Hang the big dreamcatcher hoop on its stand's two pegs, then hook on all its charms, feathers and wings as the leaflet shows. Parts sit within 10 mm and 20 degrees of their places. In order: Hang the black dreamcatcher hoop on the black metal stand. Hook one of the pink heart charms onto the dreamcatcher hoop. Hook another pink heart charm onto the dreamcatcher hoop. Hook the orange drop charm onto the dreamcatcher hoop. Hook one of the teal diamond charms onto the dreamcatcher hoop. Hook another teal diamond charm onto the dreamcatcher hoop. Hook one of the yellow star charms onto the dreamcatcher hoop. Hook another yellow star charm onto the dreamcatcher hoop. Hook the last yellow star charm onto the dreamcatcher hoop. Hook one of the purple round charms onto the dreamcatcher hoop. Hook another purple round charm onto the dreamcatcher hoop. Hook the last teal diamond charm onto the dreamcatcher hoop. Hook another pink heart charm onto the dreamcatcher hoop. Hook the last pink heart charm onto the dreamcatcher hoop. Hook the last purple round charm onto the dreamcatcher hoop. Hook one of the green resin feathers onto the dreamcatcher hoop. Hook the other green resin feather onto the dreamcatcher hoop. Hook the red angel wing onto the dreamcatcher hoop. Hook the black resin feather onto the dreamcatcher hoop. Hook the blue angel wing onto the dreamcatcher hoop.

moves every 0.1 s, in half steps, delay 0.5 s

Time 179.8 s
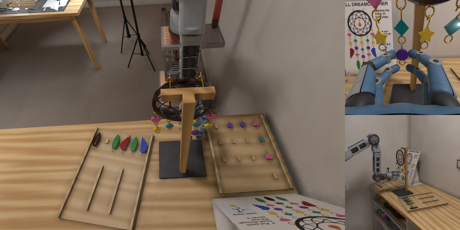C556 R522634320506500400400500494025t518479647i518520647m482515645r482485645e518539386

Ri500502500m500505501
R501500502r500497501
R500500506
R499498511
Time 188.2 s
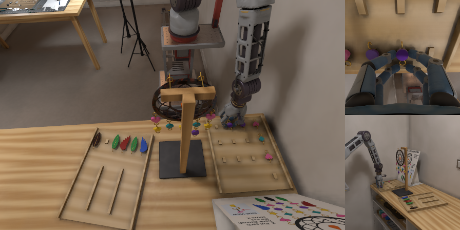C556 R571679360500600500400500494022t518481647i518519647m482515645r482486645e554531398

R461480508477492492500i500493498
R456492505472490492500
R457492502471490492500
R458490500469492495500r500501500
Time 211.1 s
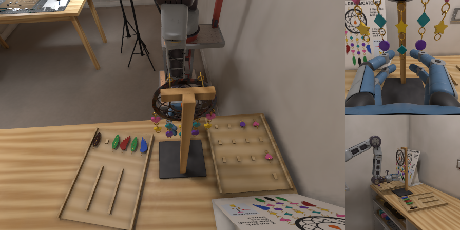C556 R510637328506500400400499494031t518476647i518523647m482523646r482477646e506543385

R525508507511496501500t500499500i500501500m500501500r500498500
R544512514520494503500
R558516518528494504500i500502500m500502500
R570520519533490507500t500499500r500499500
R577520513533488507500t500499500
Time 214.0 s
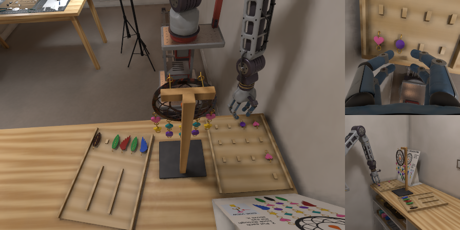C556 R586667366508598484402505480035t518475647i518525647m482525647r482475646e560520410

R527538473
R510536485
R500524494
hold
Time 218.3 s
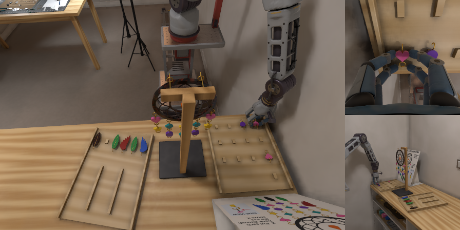C556 R602678361500600499400500494025t518480647i518521646m482516645r482483645e571536405

R451506502476482488500
R452502500474482491500
R453500497472484492500t500503499i500495499m500499500r500501500
R455496497472486492500t500504499i500493499m500497499r500503499
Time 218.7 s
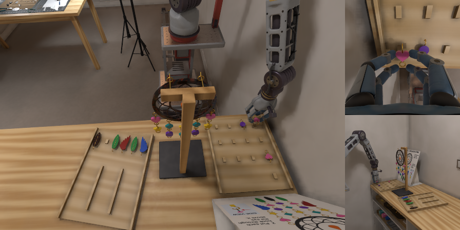C556 R598670362504600493401503488025t518480647i518521647m482517645r482483645e566527408

R453492495471486494500t500505499i500493498m500496499r500504499
R453486491469488495500m500497499
R455482488469490495500t500504499i500495499m500500499r500501500
R456476486467494495500t500503499i500496499m500502500r500498500
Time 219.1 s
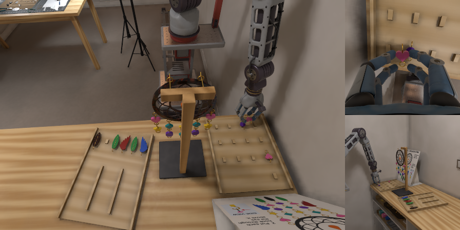C556 R588671361513597477404507475026t518480647i518521647m482519646r482481646e560523408

R459470483467496495500i500497499m500503501r500497501
R462466478467500493500t500502499i500497499m500503501r500497501
R464464469466502491500r500497501
R461464468466506491500i500497499
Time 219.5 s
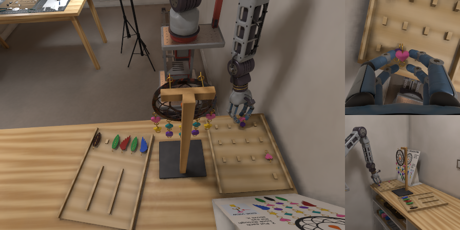C556 R579669360521589459407505464025t518480647i518521647m482515645r482484645e554521406

R455468469468508491500r500499500
R449476476469510493500t500504499i500494499m500498500r500502499
R441486478469512493500i500493498m500497499r500504499
R437490483469512495500t500505499i500492498m500496499r500505499
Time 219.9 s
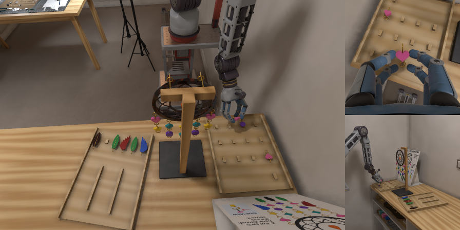C556 R571662355525576440408501462026t518480647i518521647m482518646r482482646e549520405

R431492487471514494500i500493498r500503499
R431488487471514494500t500504499i500495498m500500501r500499500
R434484480469514493500t500503499i500496499m500502501
R440480472467514493500t500502499i500497499m500503501r500497501
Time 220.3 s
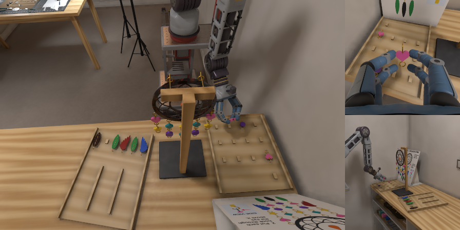C556 R561655348525559424406498467025t518480646i518521647m482518646r482481646e543524399

R444480467467512493500m500503500r500497501
R445480462469512493500
R441484457469512493500i500498499m500502500
R440488451471512494500t500503499i500496499m500499500r500501500
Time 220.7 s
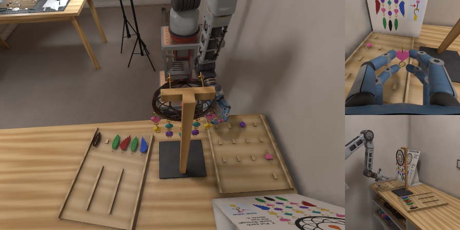C556 R547652345520541411403497477025t518480647i518521647m482516645r482484645e535533391

R439492443474510495500t500504499i500493498m500497499r500503499
R447492449480508496500
R462494463486506496500
R479492477491504498500i500494499m500499500
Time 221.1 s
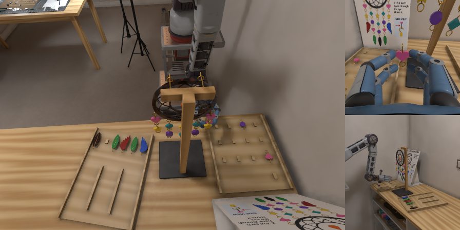C556 R535647338513519403401498486025t518480647i518521647m482519646r482481646e527543385

R492496486
Ri500495499r500499500
R499500498t500503499i500496499m500501501
Ri500497499m500502501r500498501
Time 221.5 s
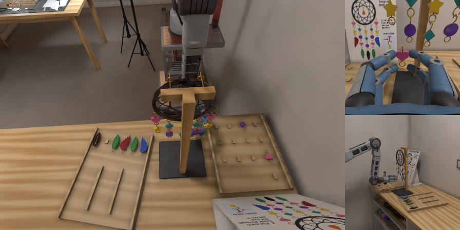C556 R523645327507502400400499493025t518480646i518521647m482516645r482484645e518549382

R500500500t500502500m500503501r500498501
Ri500497499r500497501
Ri500497499
Rt500502499i500498499m500502500
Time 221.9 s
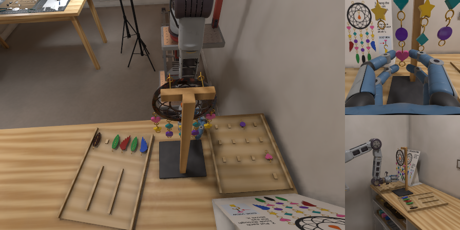C556 R521644325506500400400499494025t518480647i518521647m482516645r482484645e518550382

R502500499
R503500497
R503500491i500496499m500499500r500501500
R502500487t500504499i500493499m500496499r500503499
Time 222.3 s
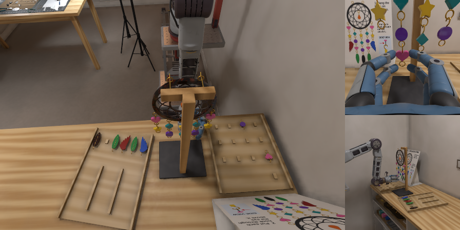C556 R521644324506500400400499494026t518479647i518521647m482518646r482481646e518550382

R500500487
R502500491
R500500492
R500500492i500495498
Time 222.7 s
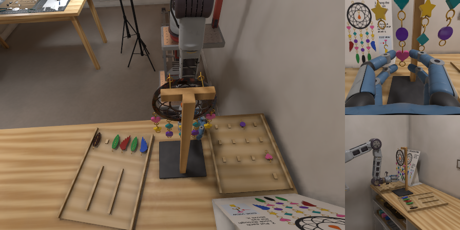C556 R522644324506500400400499494026t518480647i518522647m482520646r482480646e518550382

R500502492t500503499i500496498m500501500r500499500
R502502493i500497499m500502501r500498501
R501502496t500502500
R499502498
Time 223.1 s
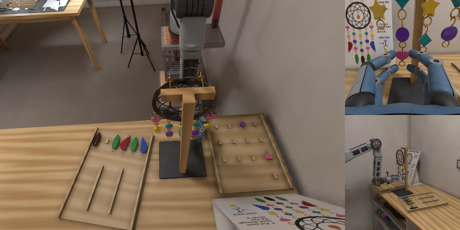C556 R522644322506500400400499494025t518480647i518521647m482516645r482483645e518550382

R500504500t500502499
R501506502i500497499m500501500
R501506502t500502499i500498499r500499500
R501506502m500502500
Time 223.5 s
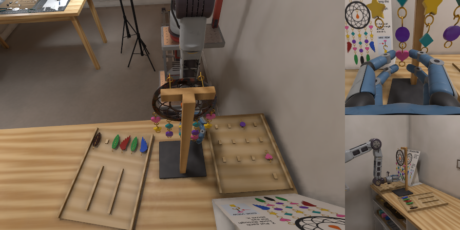C556 R522644320506500400400499494025t518480647i518521647m482517646r482482646e518550381

Rt500503499i500495499m500499499r500501499
Rt500504499i500494499m500497499r500503499
hold
hold
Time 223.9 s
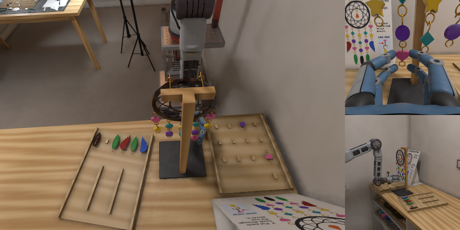C556 R522645320506500400400500494026t518479646i518521647m482518646r482481646e518551381

R499500498t500504499
Rt500503499i500496499
Rt500501500i500498500
Rt500499500i500501500m500501500r500499500
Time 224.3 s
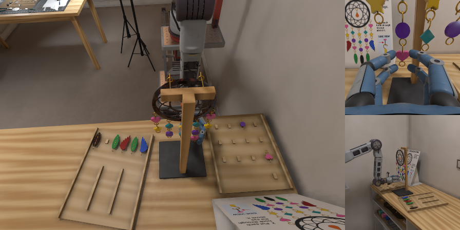C556 R522646320506500400400499494025t518480646i518521647m482517645r482482645e519551381

hold
Rt500499500i500501500m500502500r500498500
Rt500499500i500501500m500502500r500498500
Rt500497500i500503500m500504500r500496500
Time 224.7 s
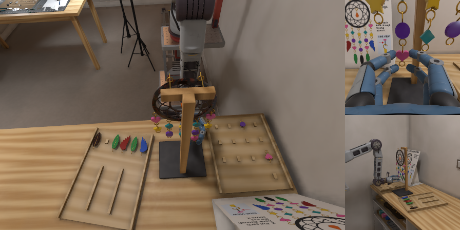C556 R522646320506500400400499494025t518480646i518521647m482516645r482483645e518551381

Rt500496500i500504500m500504500r500496500
Rt500497500m500505501r500495501
Ri500501499m500504501r500496501
Rm500504501r500497501
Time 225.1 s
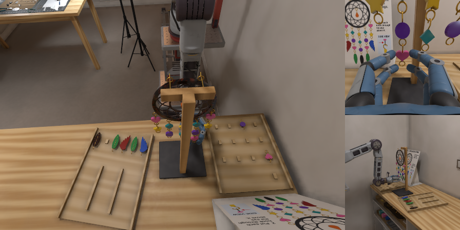C556 R522646320506500400400499494028t518478647i518522647m482517645r482482645e518551381

R499500502r500498501
R498500507
R498500513r500499500
R499500519
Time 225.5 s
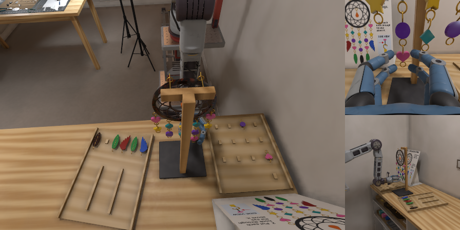C556 R522646320506500400400499494035t518475647i518526647m482522646r482478646e518551381

R499500523
R500500527
R500500529
R500500527
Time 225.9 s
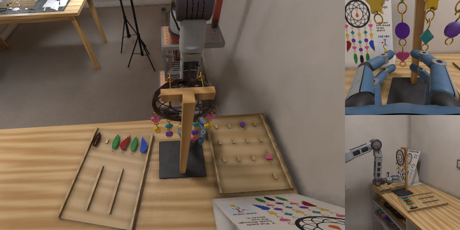C556 R522646321506500400400500494035t518475647i518525646m482525646r482475647e518551381

R499500517
hold
hold
hold
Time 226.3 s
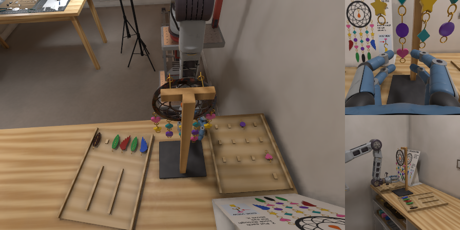C556 R522646326506500400400500494035t518475647i518525646m482525646r482475646e518552381

R514502504504498501500
R528504510511496503500
R546506515520492504500
R560510518526490505500
R570516519529488506500
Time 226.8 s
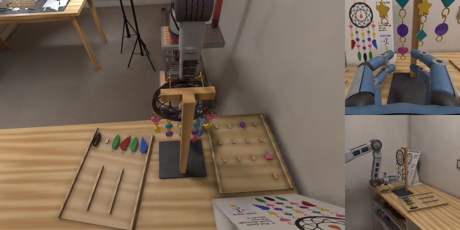C556 R522646329506500400400500494035t518475647i518525646m482525646r482475646e518552381

R575520515531488507500
R579522508531486507500
R583520498531484505500
R581518491530486504500
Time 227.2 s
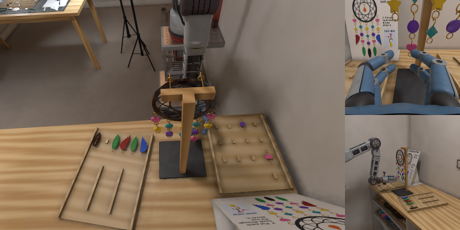C556 R530647332510512401401498489035t518475647i518525646m482525646r482475646e524546383

R580516487529486506500
R577512485529488506500
R573510487527488507500
R570508490527488507500
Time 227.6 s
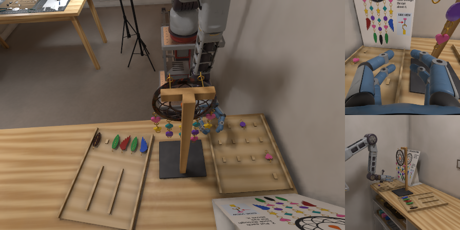C556 R547653334519533408402497479035t518475647i518525646m482525646r482475646e536537389

R566508489527490507500
R562508492527492507500
R556510492528492508500
R548514494529494508500
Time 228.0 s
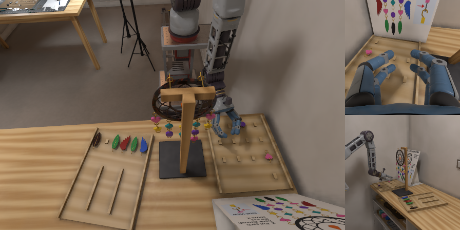C556 R563656331524551418405498470035t518475647i518525646m482525646r482475646e544530395

R543516498529496508500
R537518497529498508500
R532518497531500507500
R532516495531504505500
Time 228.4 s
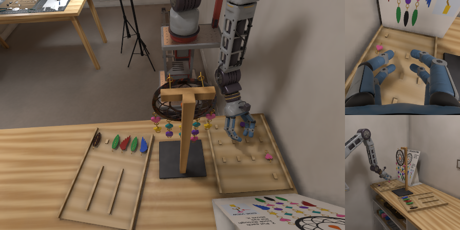C556 R576658330526567431407499464035t518475647i518525646m482525646r482475646e549526400

R532514495531506505500
R530512495529508508500
R530508495529510508500
R530504495529512506500
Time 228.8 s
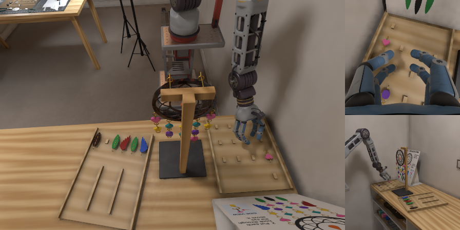C556 R584663330523582447407502462035t518475647i518525646m482525646r482475646e553526401

R527502494529512506500
R527498492528512508500
R529496493528514508500
R529494491526516509500
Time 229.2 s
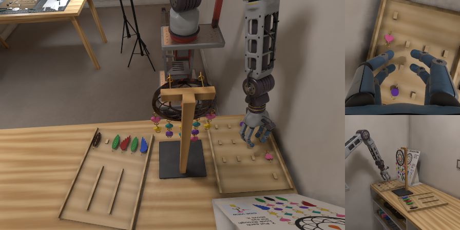C556 R590665329516592464405505469035t518475647i518525646m482525646r482475646e556530400

R528494488526516509500
R530496481522516510500
R532502474519516509500
R532520468510512505500
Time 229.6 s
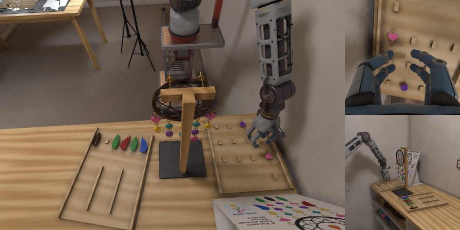C556 R596665328509598482402505479035t518475647i518525646m482525646r482475646e560536398

R528538462
R517544472500502500500
R504540484
R498522494
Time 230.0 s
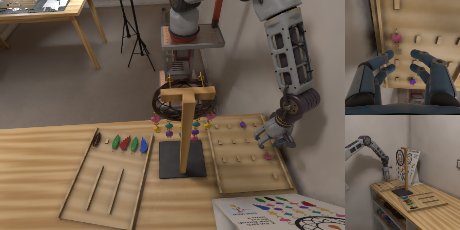C556 R602664325501600498400501491035t518475647i518525646m482525646r482475646e564547394

hold
hold
hold
R499504498
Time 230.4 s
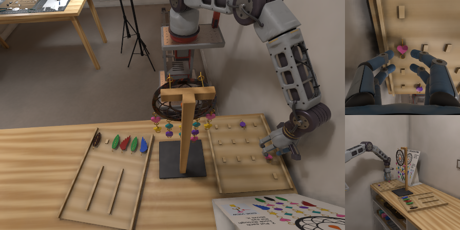C556 R605672319500600500400500494035t518475647i518525646m482525646r482475646e567560390

R499508498
R498516501
R501518502
R501520502
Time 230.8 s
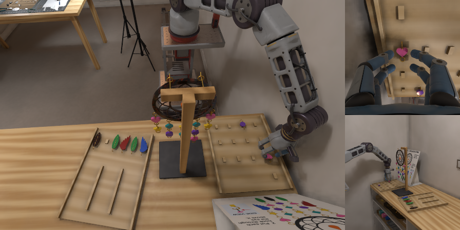C556 R605673319500600499400500494035t518475647i518525646m482525646r482475646e567561390

R502518499
R500514500
R500510500
R500506500
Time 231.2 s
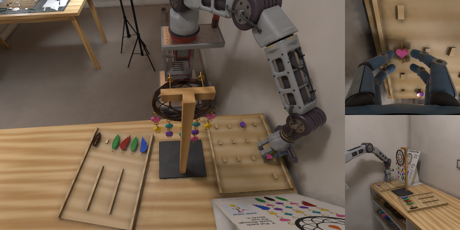C556 R605676319500600500400500494035t518475647i518525646m482525646r482475646e567563390

R500506500
hold
hold
hold
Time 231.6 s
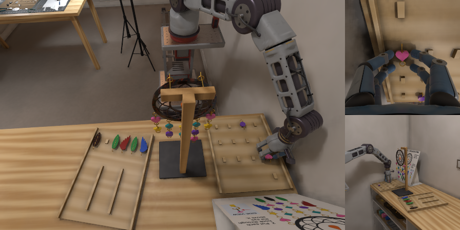C556 R605679319500600499400500494035t518475647i518525646m482525646r482475646e567565389

Rt500502500i500499500m500499500r500501500
Rt500505500i500496500m500496500r500505500
Rt500505500
Rt500504500i500496500m500496500
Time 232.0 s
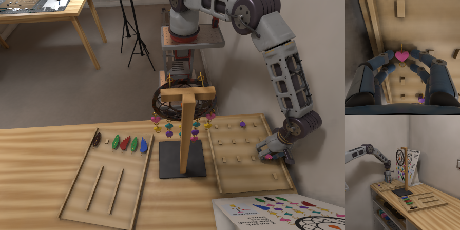C556 R605680319500600499400500494034t518475647i518525646m482525646r482475646e567566389

Rt500503499i500497499m500497499r500503499
Rt500505498i500493498m500494498r500506498
hold
Rm500495499r500505499
Rt500504499
Rm500499500r500501500
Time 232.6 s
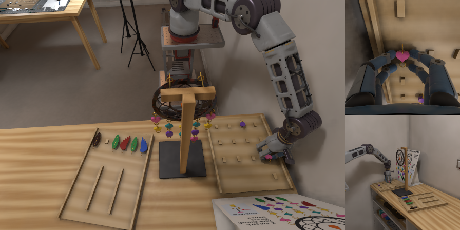C556 R605680319500600499400500494027t518479647i518522646m482521646r482480646e567566389

hold
hold
R500496500
R500490500
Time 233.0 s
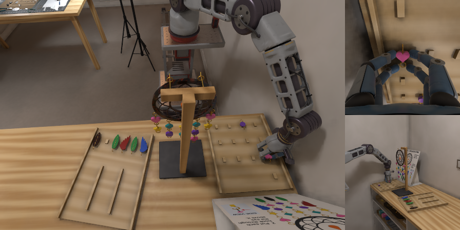C556 R605680319500600499400500494025t518480646i518521646m482515644r482486645e567566389

R500480500
R500470500
R499448502498498499500
R495436506493496496500
R485450513488492493500
R477478519483488492500
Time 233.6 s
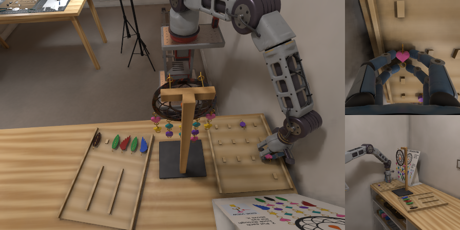C556 R605678319500600499400500494025t518480646i518521646m482515644r482486645e567564390

R471498528481484491500
R470504534479484492500
R467508537477486492500
R466508539477486492500
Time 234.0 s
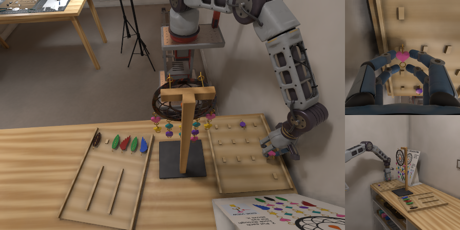C556 R605668320502600496400502492025t518480646i518521646m482515644r482486645e565552393

R464506540477486494500
R462504541477488494500
R462500541477488494500
R462494541475488495500
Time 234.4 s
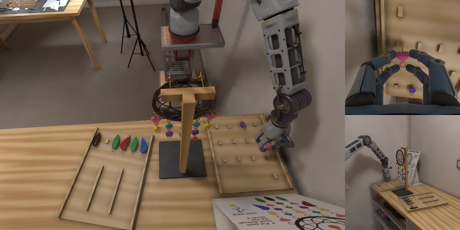C556 R599667325509598482402506481025t518480646i518521646m482515644r482486645e561538397

R464490540475490495500
R461488539475492495500
R462484532474492495500
R462478528471494494500
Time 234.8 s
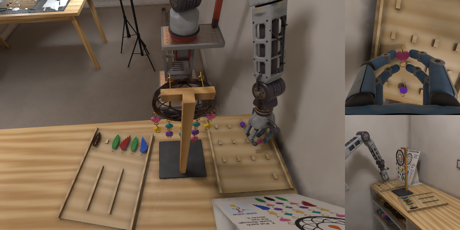C556 R592668333516593467405506470025t518480646i518521646m482515644r482486645e557530401

R466472519469496493500
R467472508469498493500
R455472497469502493500
R439476491469506493500
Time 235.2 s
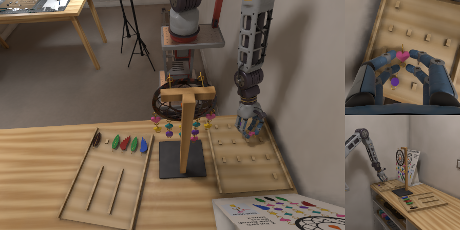C556 R584666341522585453407504463025t518480646i518521646m482515644r482486645e554524403

R420482490471510492500
R407488490473512493500
R401492490475512493500
R401494490475512495500
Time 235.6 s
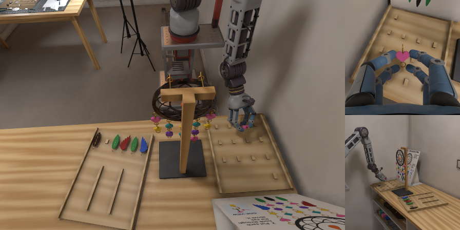C556 R577660343527572436408500460025t518480646i518521646m482515644r482486645e550523403

R402490487473514493500
R406484484473514493500
R408478479471514492500
R410474477469514493500
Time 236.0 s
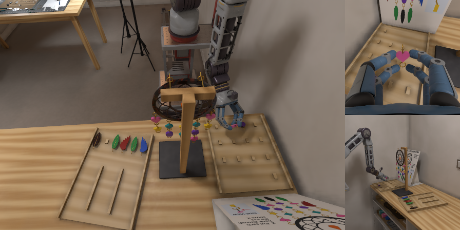C556 R560655341526556421406497467025t518480646i518521646m482515644r482486645e540527396

R410474477466514491500
R409478481466512491500
R406488484471512494500
R407494482475512495500
